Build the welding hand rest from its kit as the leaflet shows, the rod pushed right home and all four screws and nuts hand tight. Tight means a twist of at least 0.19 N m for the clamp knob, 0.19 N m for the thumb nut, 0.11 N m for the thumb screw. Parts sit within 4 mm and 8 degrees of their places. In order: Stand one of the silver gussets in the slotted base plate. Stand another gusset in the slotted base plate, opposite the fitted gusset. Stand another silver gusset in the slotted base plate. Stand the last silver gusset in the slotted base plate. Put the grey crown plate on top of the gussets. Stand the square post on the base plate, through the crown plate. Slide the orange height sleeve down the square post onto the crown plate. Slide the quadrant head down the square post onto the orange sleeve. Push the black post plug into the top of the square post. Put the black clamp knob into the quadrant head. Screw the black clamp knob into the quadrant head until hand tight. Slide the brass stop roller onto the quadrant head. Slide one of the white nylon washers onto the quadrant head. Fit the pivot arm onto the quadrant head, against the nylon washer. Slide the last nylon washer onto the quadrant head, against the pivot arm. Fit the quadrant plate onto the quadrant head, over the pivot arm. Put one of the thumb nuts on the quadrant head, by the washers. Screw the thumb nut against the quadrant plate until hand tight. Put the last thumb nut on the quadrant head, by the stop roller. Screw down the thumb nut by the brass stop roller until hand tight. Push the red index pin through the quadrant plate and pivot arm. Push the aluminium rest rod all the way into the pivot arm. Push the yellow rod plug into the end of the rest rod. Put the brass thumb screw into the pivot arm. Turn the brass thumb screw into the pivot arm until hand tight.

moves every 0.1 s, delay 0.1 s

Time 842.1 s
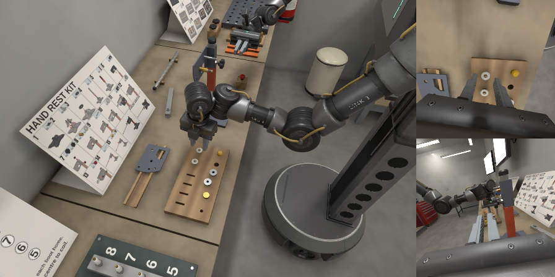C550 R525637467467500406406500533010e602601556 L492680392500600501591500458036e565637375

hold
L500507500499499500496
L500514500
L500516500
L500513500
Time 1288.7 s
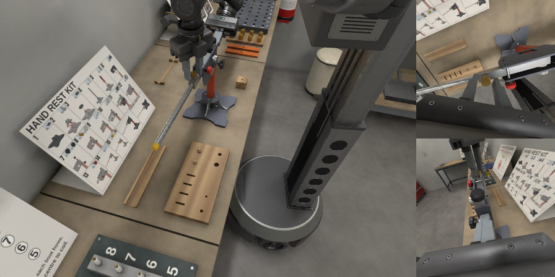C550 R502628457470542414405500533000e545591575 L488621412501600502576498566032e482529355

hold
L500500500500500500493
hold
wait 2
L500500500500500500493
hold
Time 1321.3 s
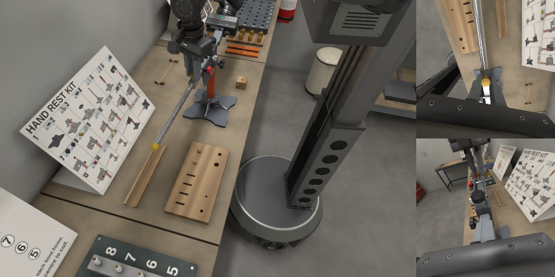C550 R502628457470542414405500533000e546590575 L487622413501600502426499567018e483519360

L500500499501536500500
L500500499501525500500
hold
hold
hold
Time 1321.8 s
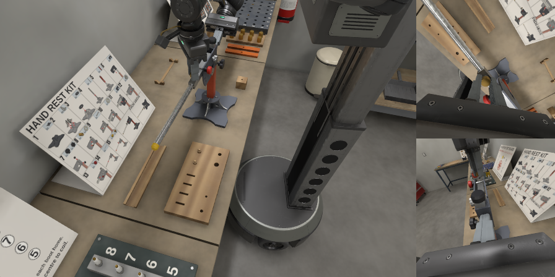C550 R502628457470542414405500533000e545590575 L488622413501600502464498593018e483518360

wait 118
L500500499500501500490
hold
hold
hold
hold
hold
hold
hold
hold
hold
L500500500500506500500
L500500499500511500500
L500500499500510500500e500496504
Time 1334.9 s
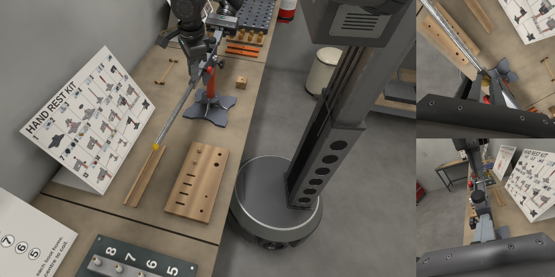C550 R502628457470542414405500533000e545590575 L488622412501600502466498594018e483518360

hold
hold
hold
hold
hold
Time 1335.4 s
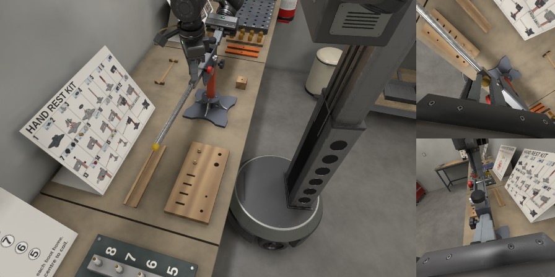C550 R502628457470542414405500533000e546590575 L488622412501600502474498597018e483517361

hold
L500500499500506501500
L500499499500511501500
L501499499500510500500
hold
hold
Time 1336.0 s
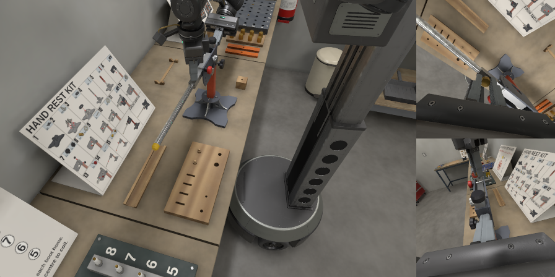C550 R502628457470542414405500533000e546590575 L488622412501600502484498599018e483517361

hold
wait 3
L500500499500506500500
L500500500500511500500
L500500500500510500500
hold
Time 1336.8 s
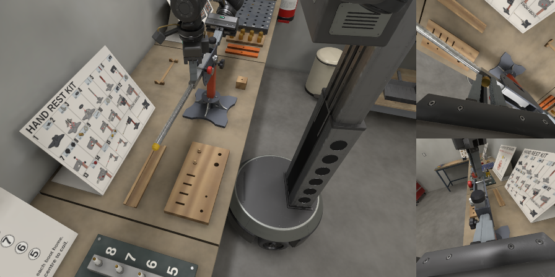C550 R502628457470542414405500533000e546590575 L488622412501600502493498600018e483517361

hold
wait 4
L500500499500505501500
L500500499500509501500
L500500499500508500500
hold
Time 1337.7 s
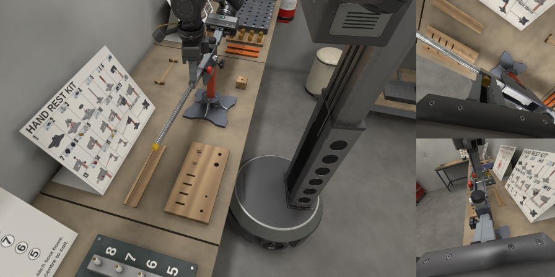C550 R502628457470542414405500533000e546590575 L488622412501600502500498600018e483517361

hold
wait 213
L500500499500501500516
hold
hold
hold
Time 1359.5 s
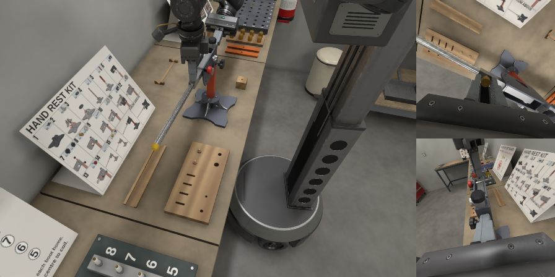C550 R502628457470542414405500533000e546590575 L488622412501600502504498600029e483517361

hold
hold
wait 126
L500500500499478500500
L500500500499457499500
L500500500499444499500e499504498
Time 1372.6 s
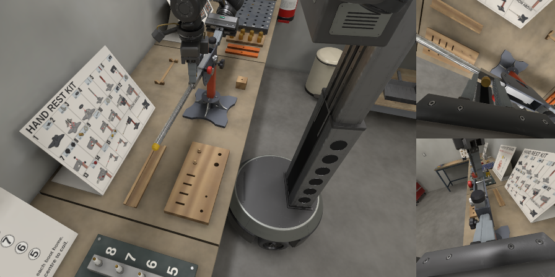C550 R502628457470542414405500533000e546590575 L488622412501600502497498600034e483517361

L500501499500443499500
L500500499500443499500
L501500499500443499500e500504497
L501500500499443499500
L501500500499446499500
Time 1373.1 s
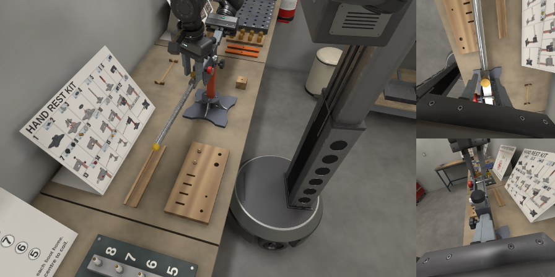C550 R502628457470542414405500533000e546590575 L487622412501600502417499555034e483519359

L500500500500464499500
hold
L500500499500497500500
hold
hold
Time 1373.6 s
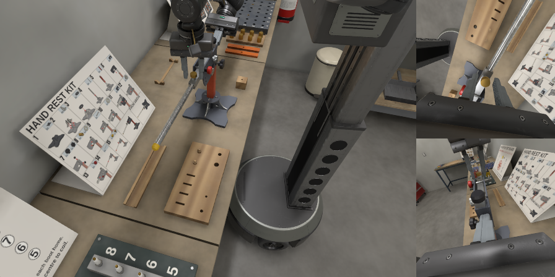C550 R502628457470542414405500533000e546590575 L488622412501600502400501507034e483521359

hold
hold
L500500500500500500466
hold
hold
L500500499
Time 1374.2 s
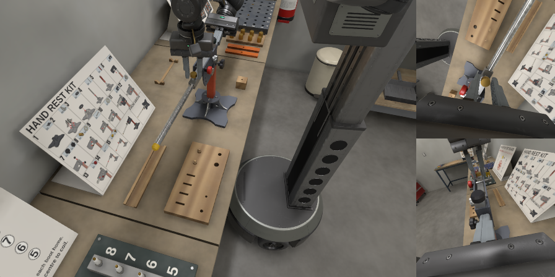C550 R502628457470542414405500533000e546590575 L488622412501600502400501507019e483521359

hold
hold
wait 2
L500500499500521500500
L500500499500539501500e501495502
L500500500501535501500
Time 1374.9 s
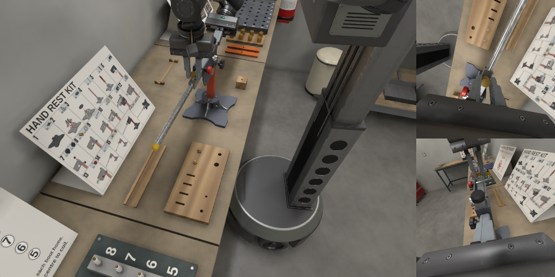C550 R502628457470542414405500533000e546590575 L488622412501600502403501523018e483521359

hold
L500500500500504500500
hold
hold
hold
hold
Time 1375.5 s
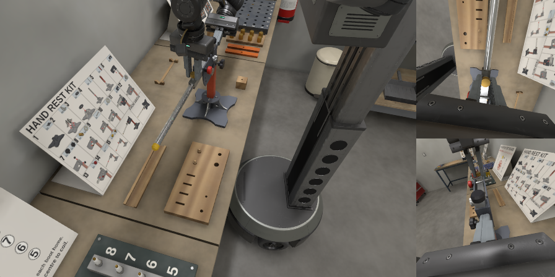C550 R502628457470542414405500533000e545590575 L487622412501600502410500544018e483520359

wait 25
L500500499500521500500
L501500499500539501500
L501500500500535501500
L501500500500517500500
hold
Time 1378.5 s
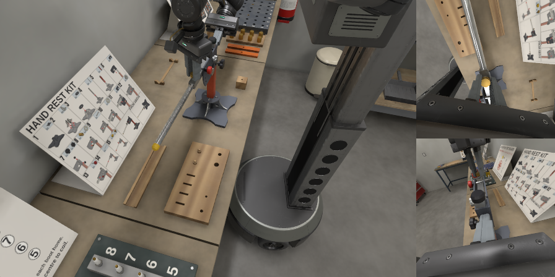C550 R502628457470542414405500532000e545590575 L487622412500600502432499574018e483519360

hold
hold
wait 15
L500500499500520500500e500495502
L500500499501536501500
L500500499501531501500
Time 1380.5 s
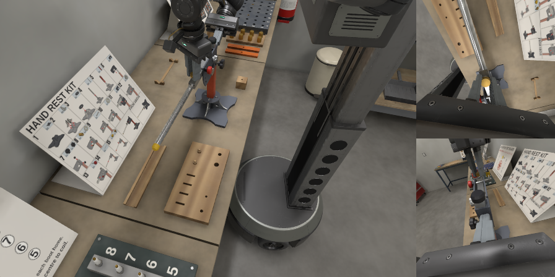C550 R502628457470542414405500533000e545590575 L488622412501600502439499579018e483519360

L501500499500514500500
hold
hold
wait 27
L500500499500501500518
hold
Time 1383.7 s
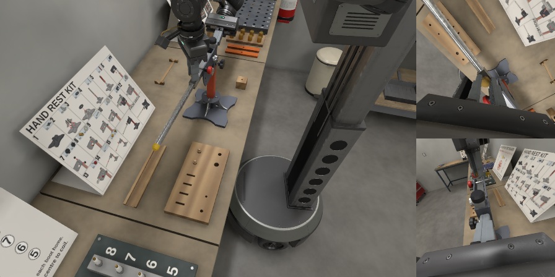C550 R502628457470542414405500532000e546590575 L488622412501600502462498593018e483518360

hold
hold
hold
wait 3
R502502506e503501506 L500493500500500500504
R504501513 L500485500
